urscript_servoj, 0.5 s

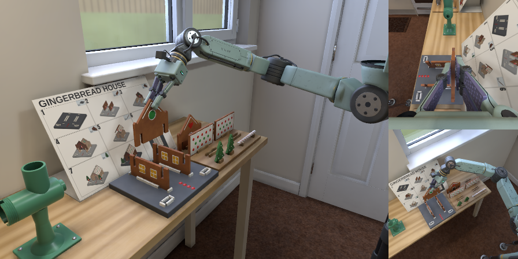R joints 20 93 -71 81 -65 69 -32, 753 373 231, -6 73 -68, 100 7 -1, 8. Torso joints 615. Base. Camera 154 910 475, 59 -72 -38, -77 -63 0
servoj([0.3427, 1.6210, -1.2443, 1.4156, -1.1384, 1.2015, -0.5641])
rq_move(239)
set_torso([0.615])
set_base([0.000, 0.000, 0.0000])

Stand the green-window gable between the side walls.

servoj([0.2961, 1.6020, -1.2758, 1.3923, -1.1707, 1.1560, -0.5624])
